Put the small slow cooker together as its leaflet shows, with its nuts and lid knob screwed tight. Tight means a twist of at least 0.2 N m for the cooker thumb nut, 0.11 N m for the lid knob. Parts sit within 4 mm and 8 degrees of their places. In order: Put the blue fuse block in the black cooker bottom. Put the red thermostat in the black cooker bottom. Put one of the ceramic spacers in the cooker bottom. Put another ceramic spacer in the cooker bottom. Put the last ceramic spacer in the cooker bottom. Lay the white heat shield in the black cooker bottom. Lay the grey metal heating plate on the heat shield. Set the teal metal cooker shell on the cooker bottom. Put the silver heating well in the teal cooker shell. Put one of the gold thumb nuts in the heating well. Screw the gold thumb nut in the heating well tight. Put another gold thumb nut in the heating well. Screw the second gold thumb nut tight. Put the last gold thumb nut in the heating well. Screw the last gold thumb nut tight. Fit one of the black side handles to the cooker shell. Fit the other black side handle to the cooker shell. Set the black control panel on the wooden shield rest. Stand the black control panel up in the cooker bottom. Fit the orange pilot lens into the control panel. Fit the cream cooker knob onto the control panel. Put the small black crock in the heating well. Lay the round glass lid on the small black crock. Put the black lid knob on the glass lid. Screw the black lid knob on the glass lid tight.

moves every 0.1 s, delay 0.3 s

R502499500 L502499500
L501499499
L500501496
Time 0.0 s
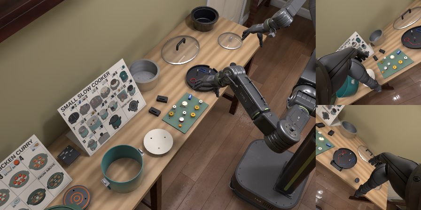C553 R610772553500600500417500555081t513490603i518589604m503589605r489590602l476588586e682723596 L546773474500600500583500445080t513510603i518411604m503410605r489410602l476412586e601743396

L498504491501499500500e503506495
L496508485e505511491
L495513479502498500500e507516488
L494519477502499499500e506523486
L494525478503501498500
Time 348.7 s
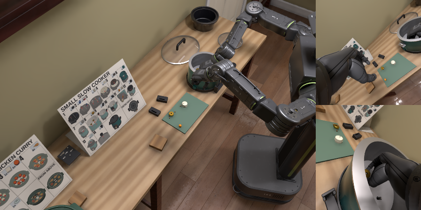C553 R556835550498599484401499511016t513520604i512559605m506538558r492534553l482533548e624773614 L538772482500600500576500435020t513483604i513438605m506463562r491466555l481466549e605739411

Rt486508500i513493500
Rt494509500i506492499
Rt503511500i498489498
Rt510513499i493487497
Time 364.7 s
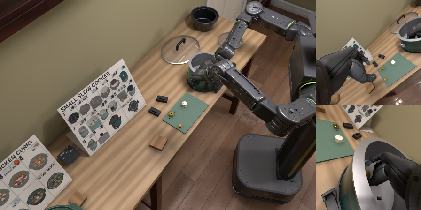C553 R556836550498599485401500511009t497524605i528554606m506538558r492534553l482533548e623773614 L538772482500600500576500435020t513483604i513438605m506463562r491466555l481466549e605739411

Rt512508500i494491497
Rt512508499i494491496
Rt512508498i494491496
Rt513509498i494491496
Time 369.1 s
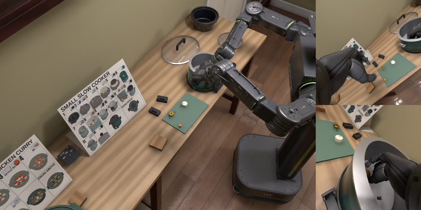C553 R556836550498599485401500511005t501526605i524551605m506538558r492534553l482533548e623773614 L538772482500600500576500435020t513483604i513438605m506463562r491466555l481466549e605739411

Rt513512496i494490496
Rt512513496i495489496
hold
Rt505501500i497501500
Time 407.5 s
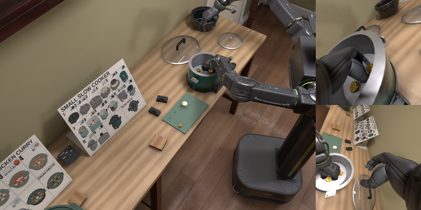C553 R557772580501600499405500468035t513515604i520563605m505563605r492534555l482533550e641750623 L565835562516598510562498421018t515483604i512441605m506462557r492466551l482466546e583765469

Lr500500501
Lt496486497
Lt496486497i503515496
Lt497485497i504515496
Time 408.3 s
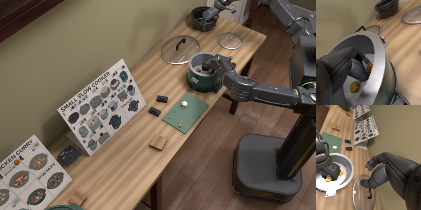C553 R557772580501600499405500468035t513515604i520563605m505563605r492534555l482533550e641750623 L565835562516598510562498421010t509477604i518445606m506462558r492466553l482466546e583765469

Lt496499500i504504499
Lt495502500i504501499
Lt495503500i503499499
Lt499505500i500497499
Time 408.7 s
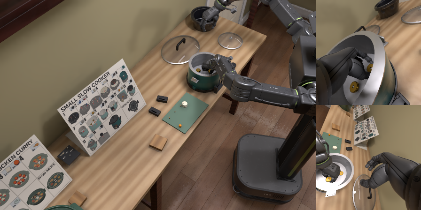C553 R557772580501600499405500468035t513515604i520563605m505563605r492534555l482533550e641750623 L565835562516598510562498421004t502472604i525448606m506462558r492466553l482466547e583765469

Lt506507500i493494500
Lt513508500i487493500
Lt515506500i486495500
Lt511501500i491501500
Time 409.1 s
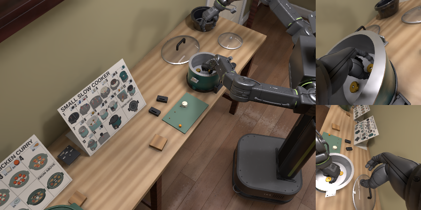C553 R557772580501600499405500468035t513515604i520563605m505563605r492534555l482533550e641750623 L565835562516598510562498421009t498476604i528447605m506462558r492466553l482466547e583765469

Lt506492499i497508499
Lt502485497i501515497
Lt501484496i502515496
Lt497487497i502514496
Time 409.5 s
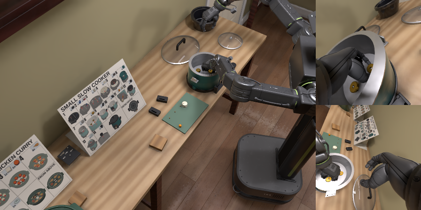C553 R557772580501600499405500468035t513515604i520563605m505563605r492534555l482533550e641750623 L565835562516598510562498421015t514480605i513443605m506462558r492466553l482466547e583765469

Lt496487497
Lt496486497i503515496
Lt496485496i504515495
Lt497484496i504516495
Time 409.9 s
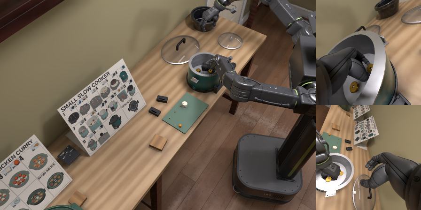C553 R557772580501600499405500468035t513515604i520563605m505563605r492534555l482533550e641750623 L565835562516598510562498421011t514478604i513445605m506462558r492466553l482466547e583765469

Lt498484497i503516495
Lt499483497i501517495
hold
Lt502484498i497517495
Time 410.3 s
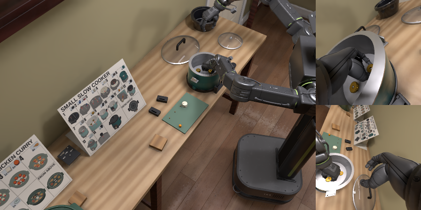C553 R557772580501600499405500468035t513515604i520563605m505563605r492534555l482533550e641750623 L565835563516598510562498421010t508476604i519445606m506462558r492466553l482466547e583765469

Lt495500500i503502499
Lt494503500i504499499
Lt497505500i502498499
L501499499501500500500t503508500i497495500
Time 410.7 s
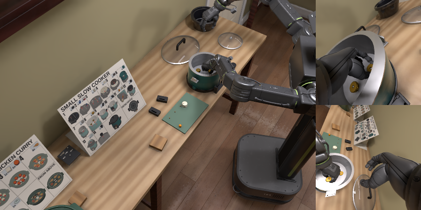C553 R557772580501600499405500468035t513515604i520563605m505563605r492534555l482533550e641750623 L565835562516598510562498421003t502472604i526449606m506462558r492466553l482466547e583765469

Lt511508500i490493500
Lt515507500i485494500
Lt513503500i488498500
Lt507496499i494505499
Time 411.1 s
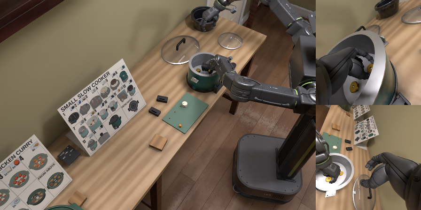C553 R557772580501600499405500468035t513515604i520563605m505563605r492534555l482533550e641750623 L565835562516598510562498421011t500477605i526445605m506462558r492466553l482466547e583765469

Lt503488498i500513498
Lt501484497i502516497
Lt497486497i502514497
Li502514496
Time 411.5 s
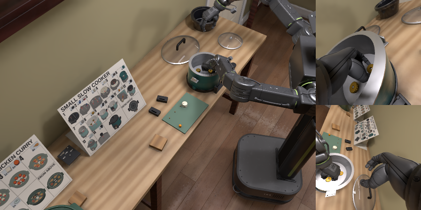C553 R557772580501600499405500468035t513515604i520563605m505563605r492534555l482533550e641750623 L565835563516598511562499421014t514480604i513443605m506462558r492466553l482466547e583765469

Lt497486496i503514495
Lt497485496i504515495
Lt497484496i504515495
Lt498483497i503515495
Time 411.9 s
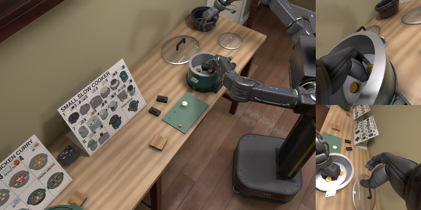C553 R557772580501600499405500468035t513515604i520563605m505563605r492534555l482533550e641750623 L565835563516598511562499421012t513478605i513445605m506462558r492466553l482466547e583765469

Lt499483497i501516495
Lt500483497i499516495
Lt502483497i498517495
Lt496499500i503503499
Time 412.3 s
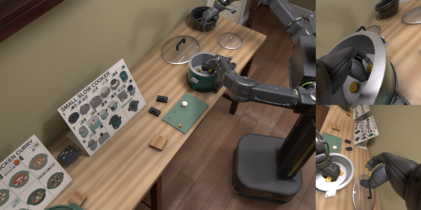C553 R557772580501600499405500468035t513515604i520563605m505563605r492534555l482533550e641750623 L565835563516598510562498421009t507476604i521446606m506462558r492466553l482466547e583765469

Lt495502500i504500499
Lt495503501i502498500
Lt500505500i499496500
L502499498t508507500i492493500
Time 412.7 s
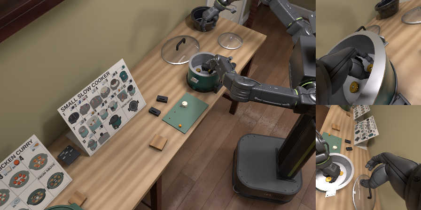C553 R557772580501600499405500468035t513515604i520563605m505563605r492534555l482533550e641750623 L565835563516598510562498421004t500473604i527449605m506462558r492466553l482466547e583765469

Lt515507500i487493500
Lt515506500i486495500
Lt509499499i491502499
Lt504491498i497510498
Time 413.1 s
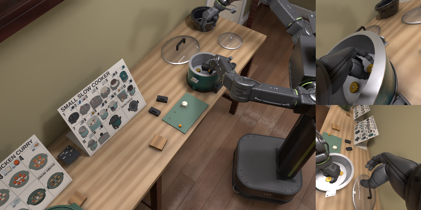C553 R557772580501600499405500468035t513515604i520563605m505563605r492534555l482533550e641750623 L565835563516598511562499421013t503479605i523443605m506462558r492466553l482466547e583765469

Lt501485497i501516497
Lt498486497i503516497
Li503515496
Lt497486497
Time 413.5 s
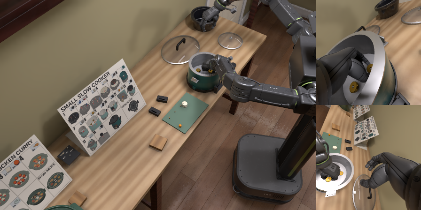C553 R557772580501600499405500468035t513515604i520563605m505563605r492534555l482533550e641750623 L565835563516598511562499421013t514479604i512443605m506462558r492466553l482466547e583765469

Li503515495
Lt497485497i504515495
Lt497484497i504516495
Lt498483497
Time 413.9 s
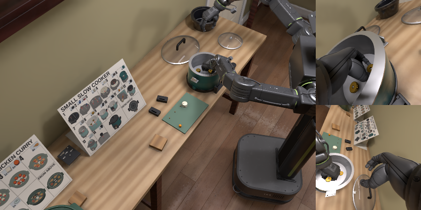C553 R557772580501600499405500468035t513515604i520563605m505563605r492534555l482533550e641750623 L565835563516598511562499421012t512478605i514445605m506462558r492466553l482466547e583765469

Lt499483497i500517495
Lt501483497i499517495
Lt495498500i504505500
Lt495501500i504502499
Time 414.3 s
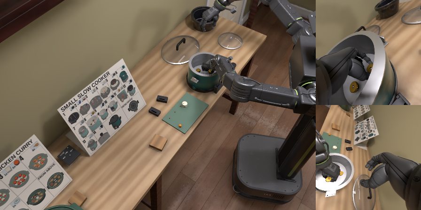C553 R557772580501600499405500468035t513515604i520563605m505563605r492534555l482533550e641750623 L565835562516598510562498421008t506475605i521445606m506462558r492466553l482466547e583765469

Lt495503500i503500499
Lt499504500i501498499
Lt505507500i495494500
Lt512508500i488493500
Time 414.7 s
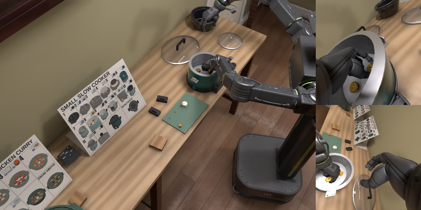C553 R557772580501600499405500468035t513515604i520563605m505563605r492534555l482533550e641750623 L565835563516598510562498421006t498474605i528448605m506462558r492466553l482466547e583765469

Lt515507500i485494500
Lt512502500i490499500
Lt506494499i496507499
Lt502486497i500514497
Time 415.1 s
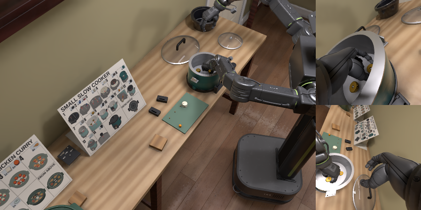C553 R557772580501600499405500468035t513515604i520563605m505563605r492534555l482533550e641750623 L565835562516598511562499421016t506481605i520442605m506462558r492466553l482466547e583765469

Lt501484496i502516496
Lt497486497
hold
Lt497486497i503515496
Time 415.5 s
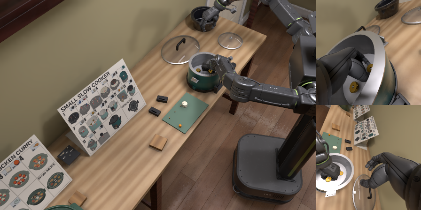C553 R557772580501600499405500468035t513515604i520563605m505563605r492534555l482533550e641750623 L565835563516598511562499421012t514478604i513444605m506462558r492466553l482466547e583765469

Lt497485496i504515495
Lt496484496i504516495
Lt497484497i503517495
Lt499483497
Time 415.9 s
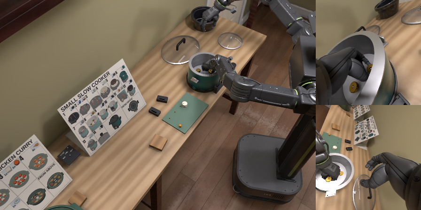C553 R557772580501600499405500468035t513515604i520563605m505563605r492534555l482533550e641750623 L565835563516598511562499421011t512477605i514444605m506462558r492466553l482466547e583765469

Li500517495
Lt502484498i498517495
Lt495499500i504503499
Lt494502500i503500499
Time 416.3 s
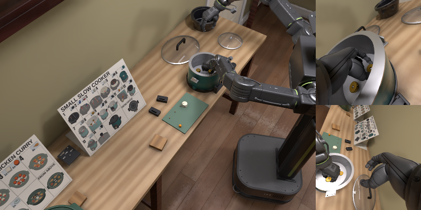C553 R557772580501600499405500468035t513515604i520563605m505563605r492534555l482533550e641750623 L565835562516598510562498421007t505474605i522446606m506462558r492466553l482466547e583765469

Lt496504500i502498500
Lt502507500i498495500
Lt509508500i491493500
Lt515507500i486494500
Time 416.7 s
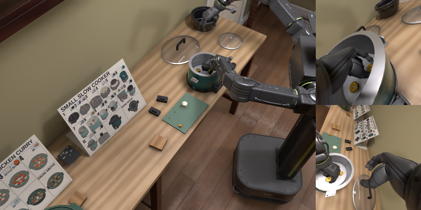C553 R557772580501600499405500468035t513515604i520563605m505563605r492534555l482533550e641750623 L565835563516598510562498421006t498474604i528448605m506462558r492466553l482466547e583765469

Lt514504500i487497500
Lt509497499i493503499
Lt503489498i498511498
Lt501484497i502516497
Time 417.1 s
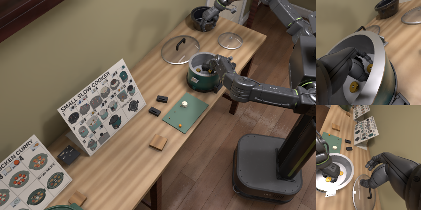C553 R557772580501600499405500468035t513515604i520563605m505563605r492534555l482533550e641750623 L565835562516598511562499421017t509481605i517441605m506462558r492466553l482466547e583765469

Lt497486497i502515496
hold
Lt497486496i503515495
Lt497486496i504515495
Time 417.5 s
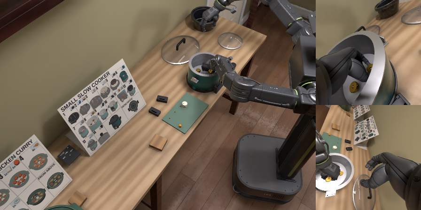C553 R557772580501600499405500468035t513515604i520563605m505563605r492534555l482533550e641750623 L565835563516598511562499421012t514478604i513444605m506462558r492466553l482466547e583765469

Lt497485496i505515495
Lt497484497i503516495
Lt498483497i502517495
Lt500483497i500517495
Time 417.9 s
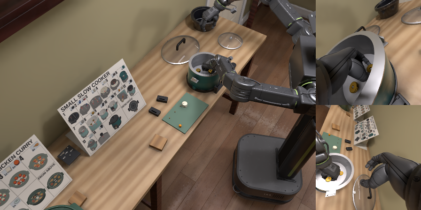C553 R557772580501600499405500468035t513515604i520563605m505563605r492534555l482533550e641750623 L565835563516598511562499421011t511477604i516445605m506462558r492466553l482466547e583765469

Lt501484498i498517495
Lt496499500i502504499
Lt495502500i503501499
Lt495503500i503499499
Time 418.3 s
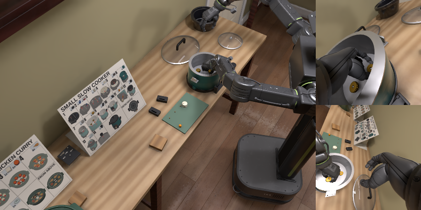C553 R557772580501600499405500468035t513515604i520563605m505563605r492534555l482533550e641750623 L565835562516598510562498421006t503473604i525447606m506462558r492466553l482466547e583765469

Lt499505500i500497500
Lt507507500i494494500
Lt514508500i488493500
Lt515506500i485495500
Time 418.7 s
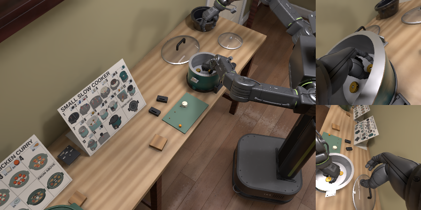C553 R557772580501600499405500468035t513515604i520563605m505563605r492534555l482533550e641750623 L565835563516598510562498421007t497475604i528448605m506462558r492466553l482466547e583765469

Lt510500500i490500500
Lt505492499i496508499
Lt502485497i501515497
Lt501485496i502516496
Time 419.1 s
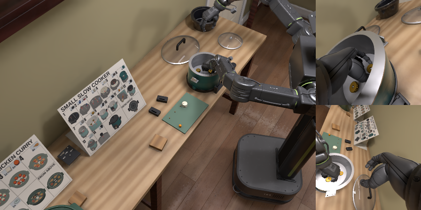C553 R557772580501600499405500468035t513515604i520563605m505563605r492534555l482533550e641750623 L565835562516598511562499421018t513482605i513441605m506462558r492466553l482466547e583765469

Lt498487497i503515496
Lt497487497
Lt497486497i504515496
Lt497485496i504515495
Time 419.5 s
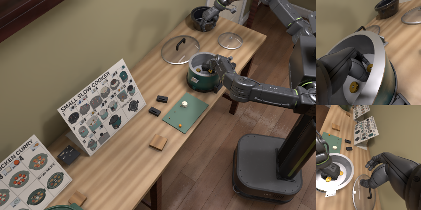C553 R557772580501600499405500468035t513515604i520563605m505563605r492534555l482533550e641750623 L565835563516598511562499421012t514478604i512444605m506462558r492466553l482466547e583765469

Lt497484497i504516495
Lt498484497i502517495
Lt499483497i500517495
Li498517495
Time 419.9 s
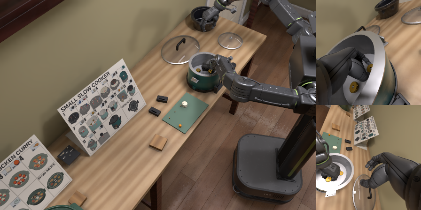C553 R557772580501600499405500468035t513515604i520563605m505563605r492534555l482533550e641750623 L565835562516598510562499421011t509477604i517445606m506462558r492466553l482466547e583765469

Lt503484498i497517495
Lt495500500i504503499
Lt494503500i504500499
Lt497505500i503498499
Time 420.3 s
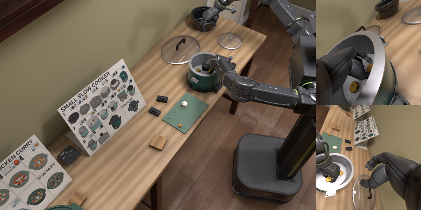C553 R557772580501600499405500468035t513515604i520563605m505563605r492534555l482533550e641750623 L565835562516598510562498421006t503473604i524447606m506462558r492466553l482466547e583765469

Lt503507500i497495500
Lt511508500i490493500
Lt515507500i485494500
Lt513503500i488498500
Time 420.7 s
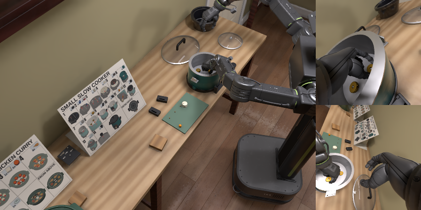C553 R557772580501600499405500468035t513515604i520563605m505563605r492534555l482533550e641750623 L565835563516598510562499421008t498476605i528447605m506462558r492466553l482466547e583765469

Lt507496499i494505499
Lt503488498i500513498
Lt501484496i502516496
Lt497486497i502515496
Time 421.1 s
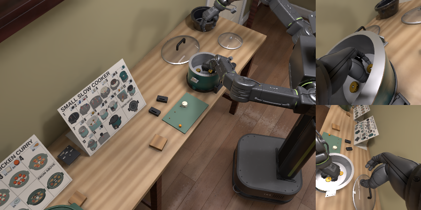C553 R557772580501600499405500468035t513515604i520563605m505563605r492534555l482533550e641750623 L565835562516598511562499421018t513482605i513441605m506462558r492466553l482466547e583765469

hold
Lt497486497i503515496
Li504515495
Lt497485496i505516495
Lt497484497
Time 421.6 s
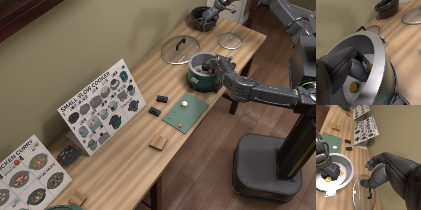C553 R557772580501600499405500468035t513515604i520563605m505563605r492534555l482533550e641750623 L565835563516598511562499421012t512478604i513444605m506462558r492466553l482466547e583765469

Lt498483497i502517495
Lt500483498i499517495
Li497517495
Lt496499500i502503499
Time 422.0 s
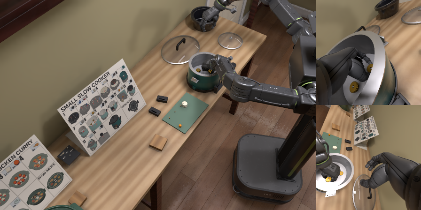C553 R557772580501600499405500468035t513515604i520563605m505563605r492534555l482533550e641750623 L565835562516598510562498421009t507476604i521445606m506462558r492466553l482466547e583765469

Lt495502500i504500499
Lt495503500
Lt500506500i499496500
Lt508508500i492493500
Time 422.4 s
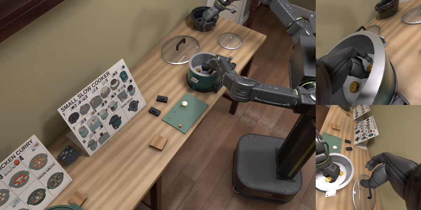C553 R557772580501600499405500468035t513515604i520563605m505563605r492534555l482533550e641750623 L565835563516598510562498421005t499473605i527448605m506462558r492466553l482466547e583765469

Lt515508500i487493500
L501500499t515505500i487496500
Lt510499499i492502500
Lt504490498i497510498
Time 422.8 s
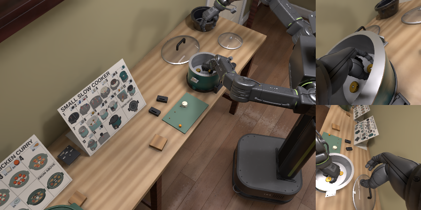C553 R557772580501600499405500468035t513515604i520563605m505563605r492534555l482533550e641750623 L565835562516598511562499421014t502479605i523443605m506462558r492466553l482466547e583765469

Lt501485497i501516497
Lt497486497i502515496
hold
Lt497486497i503515496
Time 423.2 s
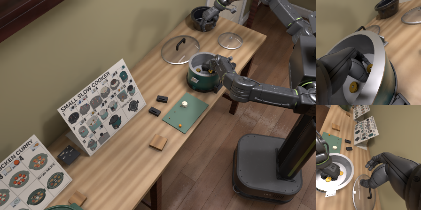C553 R557772580501600499405500468035t513515604i520563605m505563605r492534555l482533550e641750623 L565835563516598511562499421013t514479604i513444605m506462558r492466553l482466547e583765469

Li504515495
Lt497485496i504515495
Lt497484497i504516495
Lt497483497i502516495
